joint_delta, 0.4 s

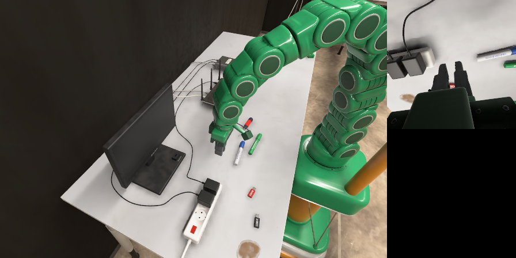R joints -36 5 0 26 3 20 37, 459 311 146, 0 4 -100, -3 -100 -4, 14. Camera 328 800 764, 31 -63 -71, -90 -44 0

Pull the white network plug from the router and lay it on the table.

R589481525521449493434504
